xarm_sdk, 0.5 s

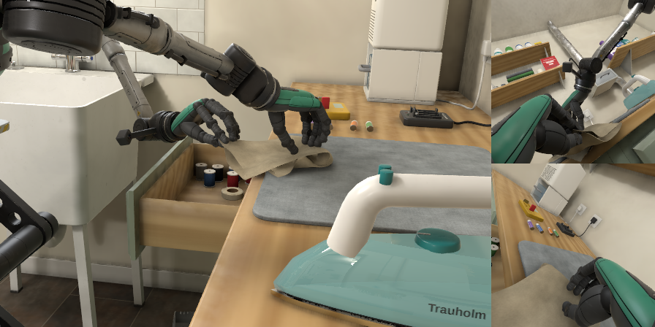R 574 230 209, 26 26 -93, 66 65 37, 18, tips 15 30 124, 21 63 125, 4 63 125, -13 64 121, -28 66 109. L 434 244 203, 80 -47 -37, -31 19 -93, 0, tips 14 -38 126, 22 -49 125, 3 -51 126, -12 -47 121, -28 -49 109. Camera 607 -720 471, -13 94 -31, 99 15 3
right.set_servo_cartesian([574.1, 230.5, 209.1, 158.6, -0.2, 134.7])
right.set_gripper_position(158)
right.move_thumb(15.0, 30.3, 124.3)
right.move_index(21.0, 63.2, 125.2)
right.move_middle(4.0, 62.9, 125.3)
right.move_ring(-12.5, 63.8, 121.5)
right.move_little(-27.8, 65.6, 109.5)
left.set_servo_cartesian([434.0, 244.1, 203.5, -111.5, 0.2, -120.5])
left.set_gripper_position(0)
left.move_thumb(14.1, -37.7, 125.5)
left.move_index(21.7, -48.9, 125.2)
left.move_middle(3.0, -50.6, 126.2)
left.move_ring(-12.1, -47.4, 121.4)
left.move_little(-27.7, -48.7, 109.1)

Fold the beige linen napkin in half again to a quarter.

right.set_servo_cartesian([597.3, 231.0, 208.2, 158.5, -0.2, 134.7])
right.set_gripper_position(163)
right.move_thumb(14.8, 30.3, 124.3)
right.move_index(21.0, 63.2, 124.7)
right.move_middle(4.0, 62.9, 125.2)
right.move_little(-27.8, 65.5, 109.4)
left.set_servo_cartesian([456.2, 245.3, 203.3, -111.5, 0.2, -120.5])
left.set_gripper_position(4)
left.move_thumb(16.8, -59.3, 117.5)
left.move_index(20.1, -37.0, 120.5)
left.move_middle(4.1, -44.5, 122.9)
left.move_ring(-12.1, -47.8, 121.7)
